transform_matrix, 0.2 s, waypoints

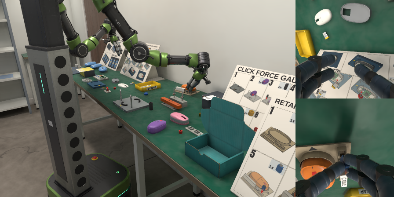R 506 -496 42, -3 52 -85, -100 4 6, 0, tips 0 -9 145, 12 7 147, -12 8 146. L 530 175 203, -8 -48 -87, 48 75 -46, 28, tips 0 23 145, 12 -22 146, -12 -22 146. Base. Camera -686 -1239 505, 69 64 -35, 67 -74 -5
right matrix: -0.064 -0.998 -0.029 0.506 -0.854 0.039 0.519 -0.496 -0.516 0.058 -0.854 0.042; gripper: 0.000; thumb: 0.000 -0.009 0.145; index: 0.012 0.007 0.147; middle: -0.012 0.008 0.146
left matrix: -0.875 0.477 -0.085 0.530 0.455 0.749 -0.481 0.175 -0.166 -0.459 -0.873 0.203; gripper: 0.028; thumb: 0.000 0.023 0.145; index: 0.012 -0.022 0.146; middle: -0.012 -0.022 0.146
base: 0.000 0.000 0.000

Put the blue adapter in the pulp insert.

right matrix: 0.093 -0.981 -0.169 0.509 -0.860 -0.165 0.483 -0.497 -0.502 0.100 -0.859 0.042; thumb: 0.000 -0.004 0.143; index: 0.012 0.005 0.146; middle: -0.012 0.002 0.144
left matrix: -0.876 0.475 -0.082 0.530 0.453 0.751 -0.480 0.176 -0.166 -0.458 -0.873 0.203; index: 0.012 -0.022 0.147; middle: -0.012 -0.022 0.147
base: 0.000 0.000 0.001
